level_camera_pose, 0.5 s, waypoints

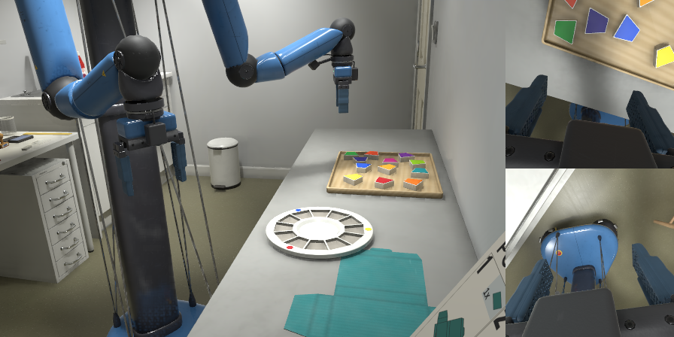R -199 276 770, 0 100 0, -82 0 -58, 94. L 262 276 1363, 0 100 0, -11 0 -99, 94. Camera 474, -2 32 95, 100 6 0
R450569443500600500418500442094 L565569591500600500489500401094

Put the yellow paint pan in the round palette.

R448569442500600500417500444094
